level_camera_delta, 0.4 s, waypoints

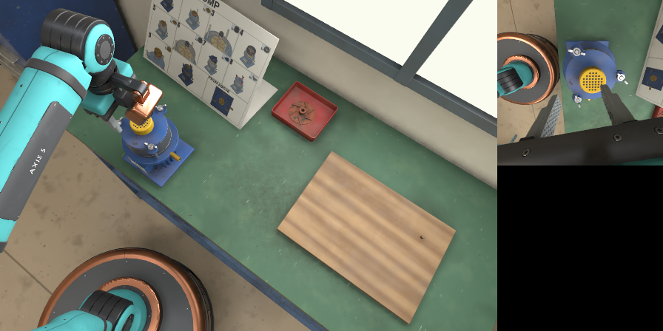R -256 651 374, 0 100 0, 40 0 92, 60. Camera 922, 2 93 37, 100 -2 0

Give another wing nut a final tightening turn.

done
